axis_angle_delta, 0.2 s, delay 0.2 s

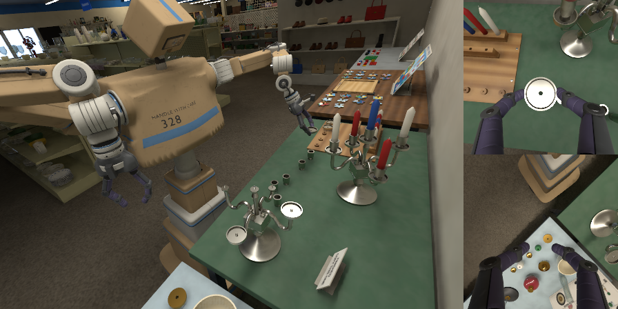R 288 -325 262, 0 0 -100, 62 78 0, 36, tips 0 -27 146, 0 26 146. L 394 425 169, 49 14 -86, 27 -96 0, 47, tips 0 32 146, 0 -32 146. Base. Camera 803 -426 637, -63 57 -53, 72 69 -12

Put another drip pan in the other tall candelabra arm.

right position: 0.0 0.0 -0.1; index: 0.0 0.1 0.0
left position: 1.1 -8.6 2.3; rotation: -0.01 0.02 -1.00 11.7; gripper: 3.2; thumb: 0.0 -1.0 -0.2; index: 0.0 1.4 -0.3
